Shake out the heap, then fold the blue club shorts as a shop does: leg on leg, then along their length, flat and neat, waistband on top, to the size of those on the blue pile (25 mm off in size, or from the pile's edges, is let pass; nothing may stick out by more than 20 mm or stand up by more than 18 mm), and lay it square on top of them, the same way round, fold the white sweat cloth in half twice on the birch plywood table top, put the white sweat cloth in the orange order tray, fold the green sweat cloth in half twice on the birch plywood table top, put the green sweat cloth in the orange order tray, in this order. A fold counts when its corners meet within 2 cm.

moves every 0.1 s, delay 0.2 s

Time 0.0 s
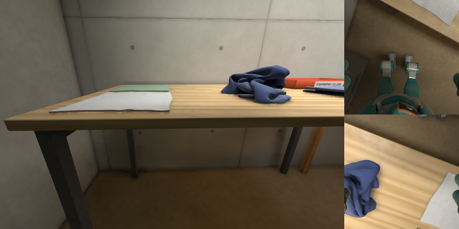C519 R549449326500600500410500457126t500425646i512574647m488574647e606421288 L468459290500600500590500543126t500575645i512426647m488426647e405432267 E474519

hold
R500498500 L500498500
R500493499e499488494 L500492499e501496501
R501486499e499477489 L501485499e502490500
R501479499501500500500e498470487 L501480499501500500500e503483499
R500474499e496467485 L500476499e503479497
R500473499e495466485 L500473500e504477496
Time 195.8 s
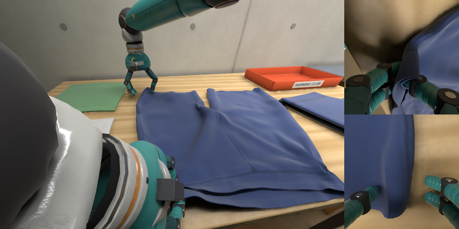C535 R469557374503600500400503495057t500462645i512537646m488537646e521482325 L500556274530588536505461592000t500507646i512497647m488495647e416479228 E455535

R500504500
R500504500
R500504500
R501504500
R501504500
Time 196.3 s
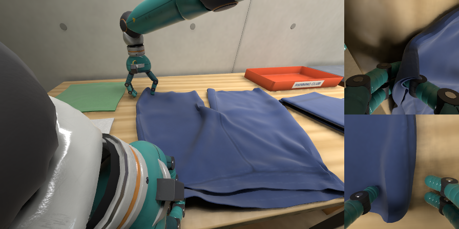C535 R469559374503600500400503495057t500462645i512537646m488537646e521483324 L500556274530588536505461592000t500507646i512497647m488495647e416479228 E455535

R500504500
R500504500
hold
R500500500
hold
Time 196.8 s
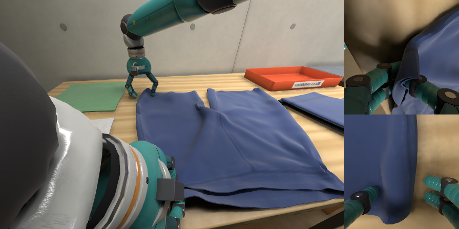C535 R469560375502600500400502495057t500462645i512536646m488536646e520484324 L500556274530588536505461592000t500507646i512497647m488495647e416479228 E455535

Ri500502501m500501501
hold
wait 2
Rt500505500i500495500m500495500
hold
R501501500t500505500i500495500m500495500
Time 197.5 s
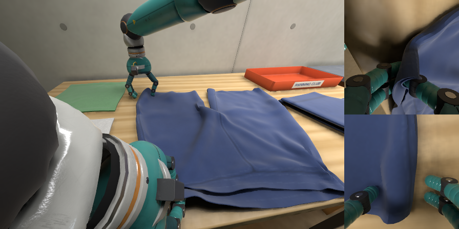C535 R469560374502600500400502495056t500463645i512536647m488536647e520484324 L500556274530588536505461592000t500507646i512497647m488495647e416479228 E455535

Rt500505500i500495500m500494500
Rt500505500i500495500
Rt500505500i500494500m500494500
Rt500505500i500494500m500494500
Rt500505500i500494500m500494500
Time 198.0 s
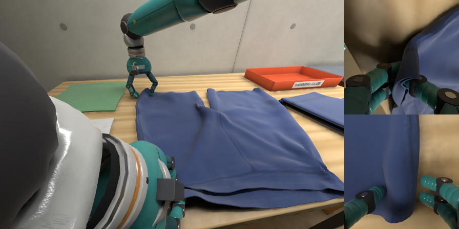C535 R469560374502600500400502495040t500471646i512529647m488528647e521484324 L500556274530588536505461592000t500507646i512497647m488495647e416479228 E455535

Rt500505500i500494500m500494500
Rt500505500i500494500m500494500
Rt500505500i500494500m500494500
R499502500t500505500i500494500m500494500
Rt500505500i500494500m500494500
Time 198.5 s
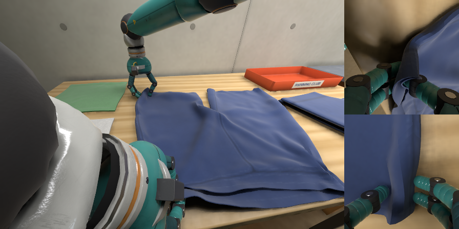C535 R470560375503600500400503495027t500477646i512522647m488520647e520484324 L500556274530588536505461592000t500507646i512497647m488495647e416479228 E455535

Rt500506500i500494500m500494500
Rt500506500i500494500m500494500
Rt500506500i500494500m500494500
Rt500506500i500494500m500494500
Rt500506500i500494500m500494500
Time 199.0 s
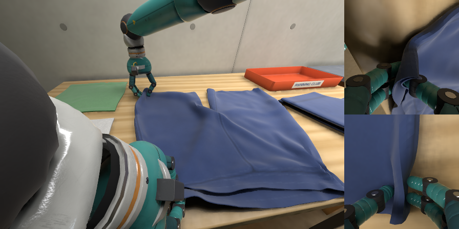C535 R470560375503600500400503495011t500484646i512512647m488511647e520484324 L500556274530588536505461592000t500507646i512497647m488495647e416479228 E455535

Rt500501499i500494499m500493499
R499502500i500493499m500493499
Ri500493499m500493499
Rm500494500
Rm500497499
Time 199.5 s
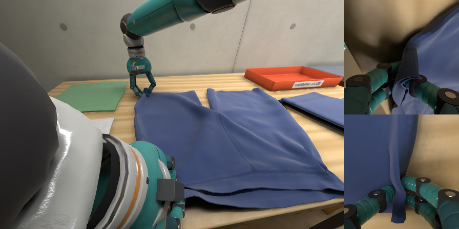C535 R469560375503600500400503495004t500484645i512506647m488505647e520484324 L500556274530588536505461592000t500507646i512497647m488495647e416479228 E455535

Rt500512496i500491496m500490495
Rt500524489i500483491m500482490
Rt500531482i500477486m500477485
R499502500
Rm500477486
Rt500529483
hold
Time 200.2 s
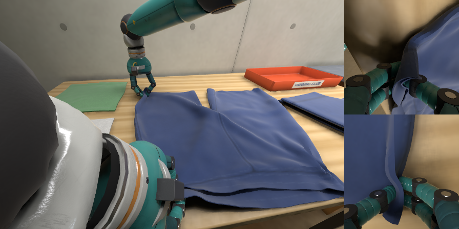C535 R470560375503600500400503495000t500487645i512503646m488502646e520484324 L500556274530588536505461592000t500507646i512497647m488495647e416479228 E455535

hold
hold
R499502500
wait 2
R500495499502499501500 L500499501498501500500
R501487499504498502500 L500498501496502501500
R504478499506497502500 L500497502494503502500
R506472498507497503500 L501496501492503502500
R508468498508496503500 L501494501490504501500
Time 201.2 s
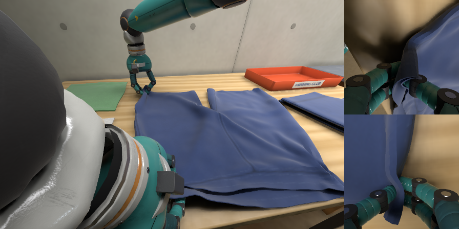C535 R470555374501600506400502492000t500487645i512502646m488502646e529480329 L500555274530591530508466594000t500507646i512497647m488495647e418475230 E455535

R510467499509496503500 L502493502490504501500
R511468499509495504500 L502492503490504502500
R513470498509494504500 L502491502489504502500
R515471498509493503500 L503491502490504502500
R517472499509493503500 L504491501491505503500
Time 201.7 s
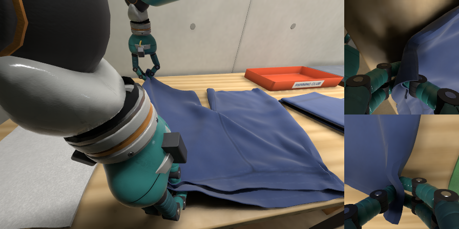C535 R477536374493597524402497482000t500487644i512502646m488502646e548468334 L501551275528596509516486598000t500507646i512497647m488495647e423467235 E455535

R519473499509493504500 L505489501494505505500
R521473499509492504500 L508487501497506508500
R523474500509492503500 L511487501499506509500
R524475500509493503500 L513486502500506509500
R523479500508494503500 L512486502500505509500
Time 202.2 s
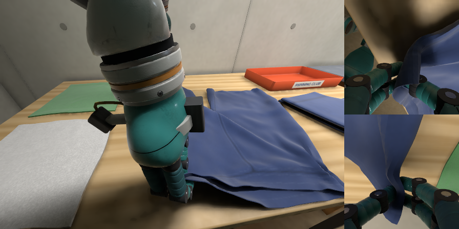C535 R488521374482590539405495468000t500487644i512502646m488502646e568459334 L505545275516599499527496596000t500507646i512497647m488495647e432462241 E455535

R521483500507494503500 L512486502500504508500
R516487500505495502500 L510489501499503506500
R511491500504497501500 L507493501499502504500
R506496500 L503497501
R502499500 L500499500500501500500
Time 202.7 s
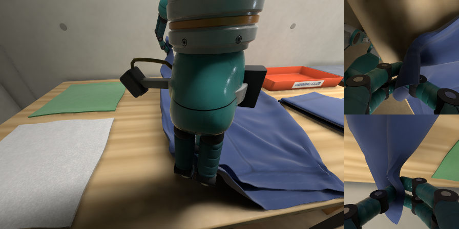C535 R496514374475585547409495460000t500487644i512502646m488502646e582453329 L509539276505600498533500594000t500507646i512497647m488495647e443456246 E455535

hold
hold
hold
R499500500
R497500500500499500500 L498500499 B499499499
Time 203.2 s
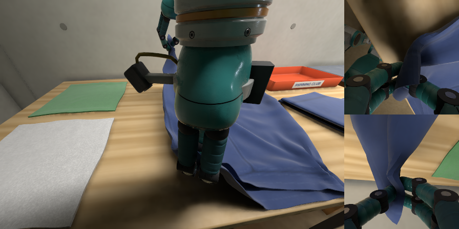C535 R497514374475585547409495460000t500487644i512502646m488502646e583453329 L509539276505600498534500594000t500507646i512497647m488495647e443455246 E455535

R494500499 L496500499500499500500 B499498497
R491500498 L494500499 B498497496
R489500499500499500500 L492500499500499500500e494495497 B497496494
R486500498500498500500 L490500498500498500500 B496494493
R483499497 L489499497 B496493492
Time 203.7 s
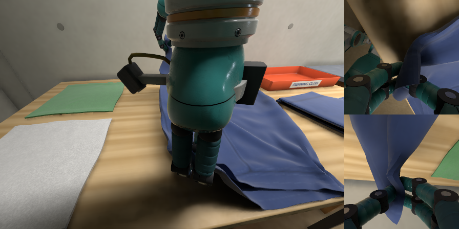C536 R495516374474585546409495458000t500487644i512502646m488502646e582456331 L509541276505600498533500594000t500507646i512497647m488495647e443457245 E455535

R480500496500498500500 L487500497500498500500 B495493490
R477500496500497500500e482501504 L485500497500498500500 B495492489
R475500495 L483500496500498500500 B494491488
R473499494501498501500 L482500496500497500500 B493490487
R472502493500497500500 L481501495499497500500 B493489486
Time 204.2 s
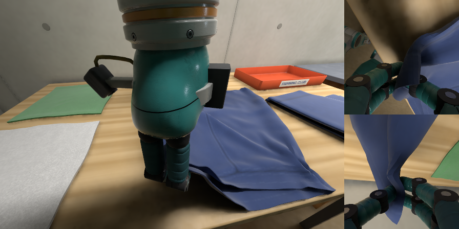C535 R482514371472585545411495455000t500487644i512502646m488502646e572456333 L500539274505600499529499596000t500507646i512497647m488495647e436454242 E455535

R470499493500496500500 L480500494499497501500 B492488485
R468499492500496500500 L479500494500497500500 B492488484
R467500491501497501500 L478500493500497500500 B492488483
R466500490501497501500 L477499493500496500500 B491487482
R465500489500496500500 L476500493500496500500 B491487482
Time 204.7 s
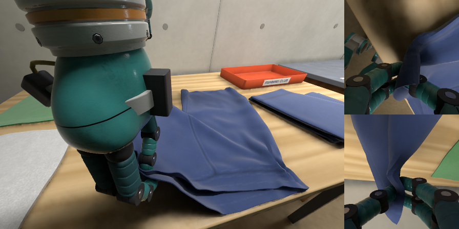C535 R468516370469584544414495449000t500487644i512502646m488502646e560461338 L492541274505600499524500597000t500507646i512497647m488495647e430454239 E455535

R464499489500496500500e467500498 L476500492499497500500e483495486 B491486482
R464500488500496500500 L476500491499497500500 B491486482
R464500488500496500500 L476500491500496500500 B490486482
R464499487500496500500 L476500490500496501500 B490486481
R464499486501497501500 L476500490500496501500 B490486481
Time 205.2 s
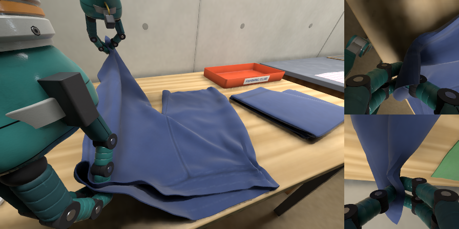C535 R449515363467585541417495444000t500487644i512502646m488502646e543461335 L479539269506600499517500598000t500507646i512497647m488495647e420451230 E455535

R465500486501497501500 L477500490500496500500 B491486482
R466500486500496500500 L477500491500497500500 B491487482
R467500487500496500500 L478500490499497500500 B491487483
R468500486500497500500 L479500490499497500500 B492487483
R470499486501497500500 L480500490500497500500e489495482 B492488484
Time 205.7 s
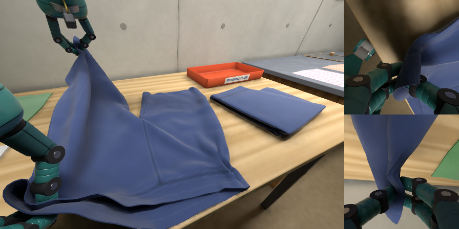C535 R434518357465585540421495440000t500487644i512502646m488502646e529466329 L468543265505600499512500599000t500507646i512497647m488495647e413454221 E455535

R472499487501497501500 L481500491500497500500 B492489485
R474501487500497501500 L482499491500497500500 B493489486
R475500487500497500500 L484500491500497500500 B493490486
R477500489500497500500 L485500492500498500500 B494491487
R480500490 L486500492499498500500 B494491489
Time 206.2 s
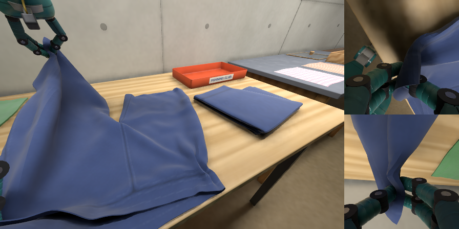C535 R414512349462585537425495434000t500487644i512502646m488502646e511462321 L455537259505600500505500600000t500507646i512497647m488495647e405446211 E455535

R482499491500498500500 L487500493499498500500 B495492491
R484499492 L490500494500498500500 B496494492
R487499493501499500500 L492500495 B497495493
R489500494501499500500 L493500496500499500500 B497496494
R492501496 L495500497 B498497495
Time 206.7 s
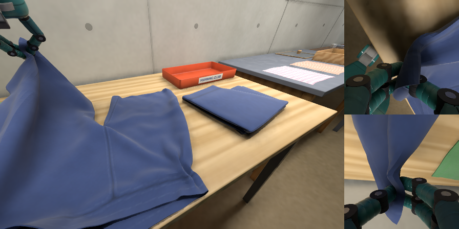C535 R403513342461585536427495431000t500487644i512502646m488502646e500463312 L448538254505600500501500600000t500507646i512497647m488495647e401448202 E455535

R496500497 L497500498 B498498497
L498500499500499500500
R499500500500499500500
hold
hold
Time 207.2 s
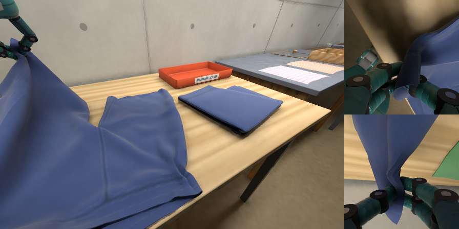C535 R404513341460584536428496430000t500487644i512502646m488502646e501464311 L449538254505600500500500600000t500507646i512497647m488495647e403448202 E455535

hold
hold
hold
E512498
E538495
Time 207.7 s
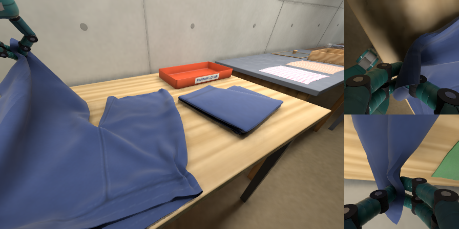C535 R404513342460585536428496430000t500487644i512502646m488502646e501464311 L449538254505600500500500600000t500507646i512497647m488495647e403448202 E455535

E568492
E587490
E584490
E560493
hold
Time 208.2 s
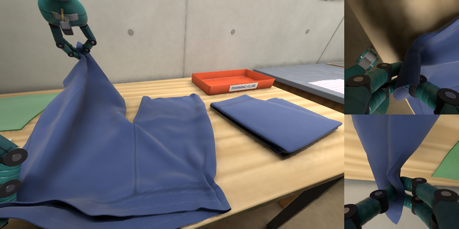C533 R425514355469585543415496447000t500487644i512502646m488502646e514465304 L451539260505600499521500598000t500507646i512497647m488495647e395449219 E474533

hold
hold
hold
hold
hold
R506495500500501500500 L504497500500502500500
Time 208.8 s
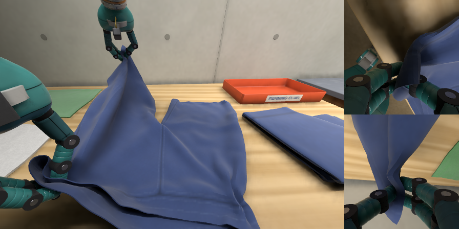C532 R457513373479585549406496467000t500487644i512502646m488502646e532463304 L461538274505600498542500591000t500507646i512497647m488495647e398447246 E480532

R513489500500502501500 L509493500501504500500
R521483500500503501500 L514490501502506501500
R526482499499504501500 L518488501502507501500
R531482500499504501500 L521487501502508500500
R534484501499504501500 L522488501503509500500
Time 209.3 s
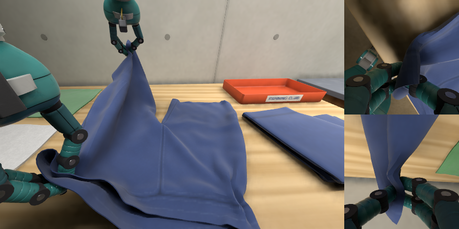C532 R465507373480584550404494471000t500487644i512502646m488502646e542460307 L467534275504600500549498587000t500507646i512497647m488495647e401445248 E480532

R537488501499505501500 L523490500503510501500
R538491500499505502500 L523491500502510501500
R539493500499505501500 L524493501501510500500
R540495501499504501500 L524495501500510500500e520496511
R538497501499504500500 L524495500500510500500e521495511
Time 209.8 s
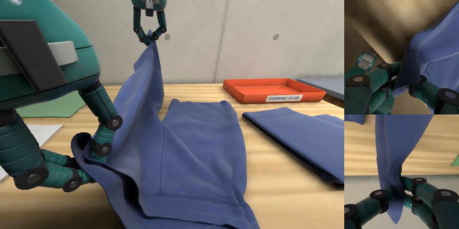C532 R485500373482585550402491480000t500487644i512502646m488502646e562457310 L479529275504600503564495577000t500507646i512497647m488495647e410443254 E480532

R537500500499505499500 L525496500501509500500
R536504500498505498500 L525498501501509500500
R536506501498505498500 L525499501500510500500
R536510500497505498500 L524501500500510500500
R535513500497504498500 L524504500500509500500
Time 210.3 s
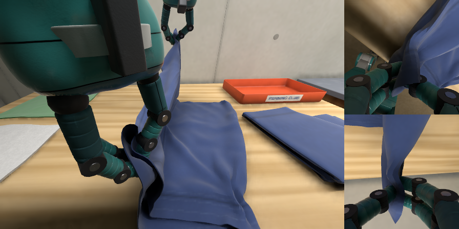C532 R505501373488586550401493488000t500487644i512502646m488502646e578456308 L493527276504600503577495564000t500507646i512497647m488495647e422442260 E480532

R535515501497504497500 L525507501500509500500
R535518501497505497500 L525509500500509500500
R534523500497505498500 L525511500500509499500
R533525500498504498500e518504494 L525513500500509499500e524509507
R530525501498504497500 L523514501500508500500
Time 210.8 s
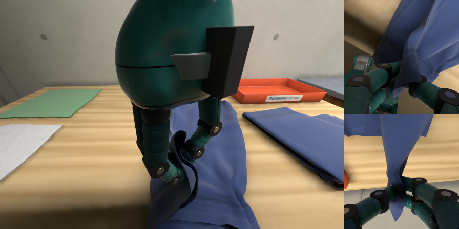C532 R525511373495589545400496497000t500487644i512502646m488502646e590459305 L506531276504600502587495550000t500507646i512498647m488495647e434447266 E480532

R525522501498504498500 L519513501501507500500
R518519501498503499500 L514512500501505500500
R512513501499502499500 L510508500500504500500
R506506500 L505504500
R502502500
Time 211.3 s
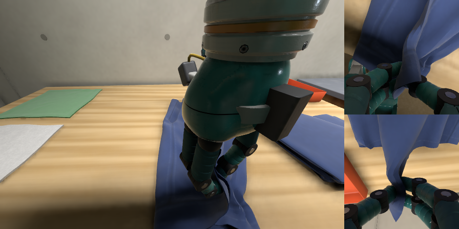C532 R537522374501590543400500503000t500487644i512502646m488502646e595462303 L516538276504600502592495539000t500506646i512498647m488495647e444452268 E480532

hold
L500500500
hold
hold
hold
hold
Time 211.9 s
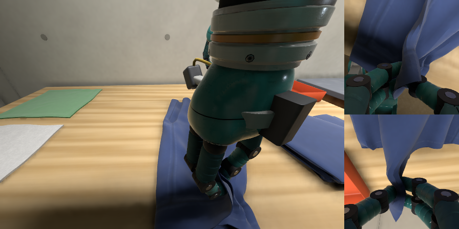C532 R537522374501590543400500503000t500487644i512502646m488502646e596462303 L516538276504600502592495539000t500507646i512498647m488495647e444452268 E480532

R495494500500499500500 L499499500
R489487500501498500500 L497498500500499500500
R483480500503497501500 L495496500500498500500
R478476500503497502500 L494496500500497500500
R475476500503496502500 L493496500500497500500
R473478500503496502500 L493496499500498500500
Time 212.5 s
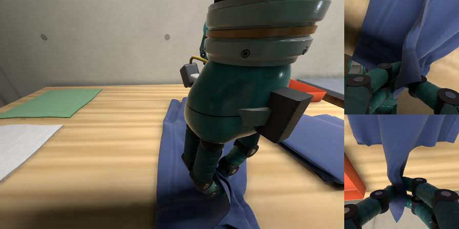C531 R531517374499589545400498501000t500487644i512502646m488502646e592462304 L514539277504600502591495541000t500507646i512498647m488495647e442454269 E480532

R473480499503496502500 L493496500500498500500
R472481499503497502500 L494496500500497500500
R472483500502497502500 L494496500500497500500
R470484500502497502500 L493495500500497500500
R468486500502498502500 L493496500500497500500
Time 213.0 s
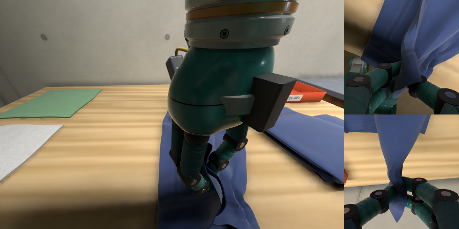C532 R517505373492587549400495493000t500487644i512502646m488502646e584457307 L511535276505600503589495546000t500507646i512498647m488495647e439449267 E480532

R468488499502498502500 L494496499500498500500
R474492499501498502500e481495503 L495497500500498500500
R481494500 L496498500
R489497500 L498499500
hold
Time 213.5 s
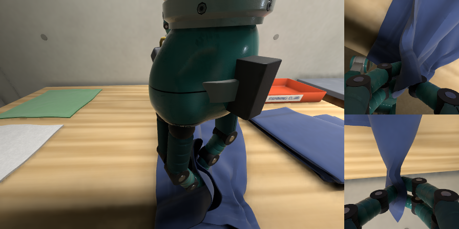C532 R501498373487585551401492489000t500487644i512502646m488502646e574455309 L508533276505600503587494550000t500507646i512498647m488495647e436448266 E480532

hold
hold
hold
hold
hold
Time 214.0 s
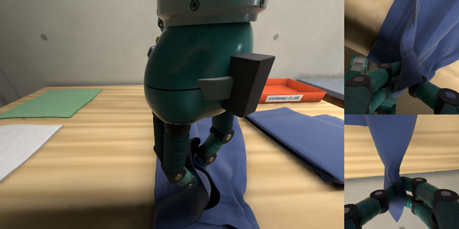C532 R499498373487585551401492489000t500487644i512502646m488502646e573455309 L507533276505600503587494550000t500507646i512498647m488495647e435448266 E480532

hold
hold
hold
hold
hold
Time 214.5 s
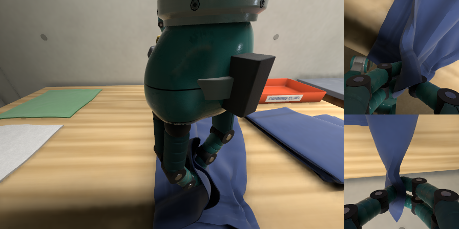C532 R501498374487585551401492489000t500487644i512502646m488502646e574455309 L509532277505600503587494549000t500507646i512498647m488495647e437448267 E480532

hold
hold
hold
hold
hold
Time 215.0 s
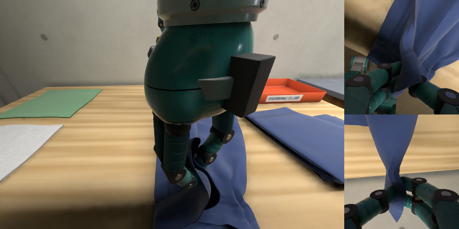C532 R501498374487585551401492489000t500487644i512502646m488502646e574455309 L509532277505600503587494549000t500507646i512498647m488495647e437448267 E480532

hold
hold
hold
hold
hold
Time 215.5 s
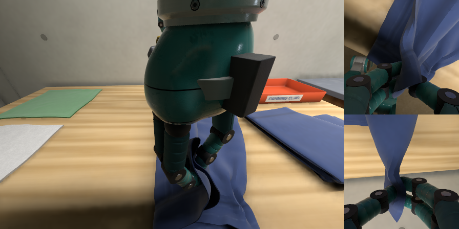C532 R501498374487585551401492489000t500487644i512502646m488502646e574455309 L509532277505600503587494549000t500507646i512498647m488495647e437448267 E480532

hold
hold
hold
hold
hold
